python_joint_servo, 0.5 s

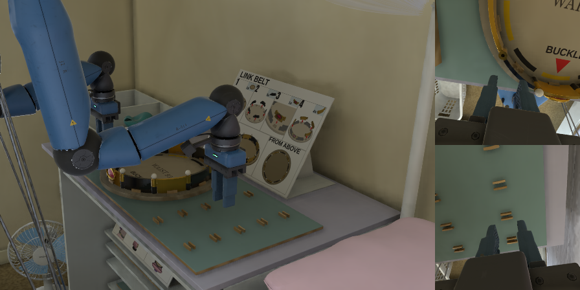R joints 11 2 107 0 -109 -11, 437 -286 112, 0 0 -100, 0 -100 0, 30. L joints 0 -9 118 0 -109 0, 369 216 107, 0 0 -100, 0 -100 0, 30. Torso joints 723. Base. Camera -214 -1191 648, 54 77 -34, 82 -57 2
right.servo_j([0.195, 0.040, 1.864, 0.001, -1.905, -0.192])
right.gripper.move(0.030)
left.servo_j([0.006, -0.165, 2.061, 0.004, -1.899, -0.005])
left.gripper.move(0.030)
torso.move(0.723)
base.move(0.000, 0.000, 0.000)

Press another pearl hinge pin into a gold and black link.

left.servo_j([0.334, -0.017, 1.909, -0.003, -1.894, -0.336])
